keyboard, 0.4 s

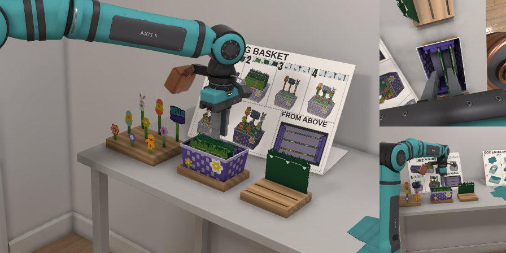R 92 613 1446, 0 100 0, -64 0 -77, 20. Camera 735, 1 38 92, 100 -3 0

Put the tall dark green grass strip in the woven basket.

> d78 r10 s40
